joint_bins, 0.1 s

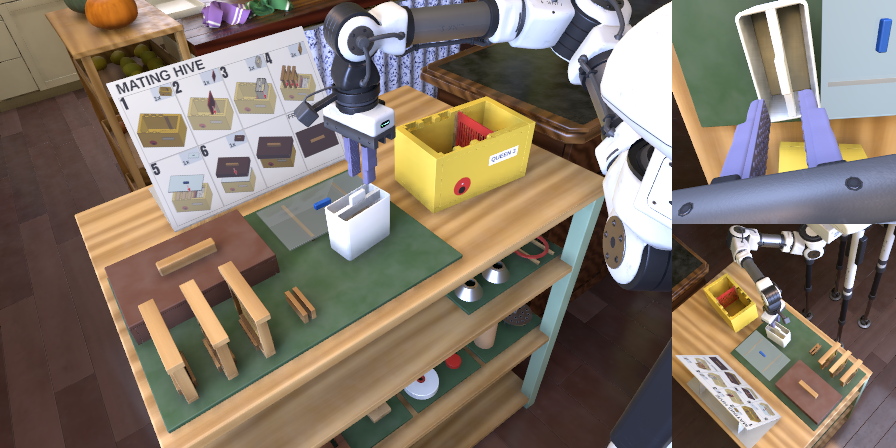R joints 35 110 -75 113 -66 95 -24, 619 184 155, 0 0 -100, 96 27 0, 24. Torso joints 580. Base. Camera 39 479 594, 71 -29 -64, -45 -89 -9

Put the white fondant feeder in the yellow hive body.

126 127 125 127 128 127 129 55 128 128 128 128
